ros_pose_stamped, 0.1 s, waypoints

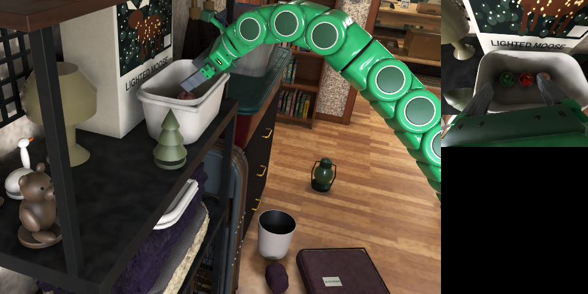R 864 -85 1376, 72 -9 -68, 10 -97 23, 94. Camera 522 829 1734, 23 -83 -50, -95 -31 7
pose: {position: {x: 0.8644, y: -0.0848, z: 1.3755}, orientation: {x: 0.913, y: 0.091, z: 0.387, w: 0.088}}
gripper: {position: 0.0936}

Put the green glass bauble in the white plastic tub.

pose: {position: {x: 0.8018, y: -0.0792, z: 1.3923}, orientation: {x: 0.917, y: 0.086, z: 0.379, w: 0.084}}
gripper: {position: 0.0940}
